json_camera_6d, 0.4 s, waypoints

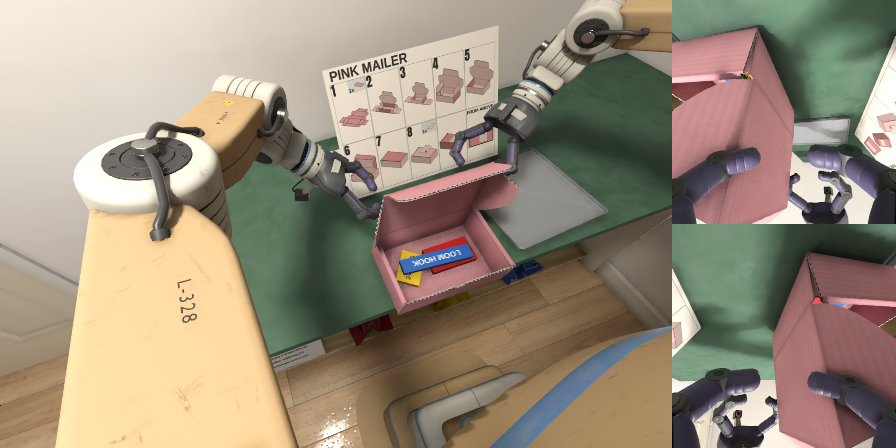R 257 -101 598, -54 76 36, 51 63 -59, 36, tips 0 -27 130, 0 26 130. L 80 -48 579, 78 35 52, -8 -77 63, 36, tips 0 27 130, 0 -26 131. Base. Camera 610, -7 -56 -83
{"right": {"position": [0.257, -0.101, 0.598], "rotation": [0.671, 0.138, 0.729, 0.506, 0.634, -0.585], "gripper": 0.036, "thumb": [0.000, -0.027, 0.130], "index": [0.000, 0.026, 0.130]}, "left": {"position": [0.080, -0.048, 0.579], "rotation": [-0.619, 0.536, 0.574, -0.077, -0.769, 0.635], "gripper": 0.036, "thumb": [0.000, 0.027, 0.130], "index": [0.000, -0.026, 0.131]}, "base": [0.000, 0.000, 0.000]}

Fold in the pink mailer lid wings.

{"right": {"position": [0.232, -0.096, 0.592], "rotation": [0.710, 0.262, 0.654, 0.313, 0.715, -0.626], "gripper": 0.036, "thumb": [0.000, -0.027, 0.130], "index": [0.000, 0.026, 0.130]}, "left": {"position": [0.103, -0.058, 0.578], "rotation": [-0.562, 0.653, 0.508, -0.280, -0.728, 0.626], "gripper": 0.036, "thumb": [0.000, 0.027, 0.130], "index": [0.000, -0.027, 0.130]}, "base": [0.000, 0.000, 0.000]}
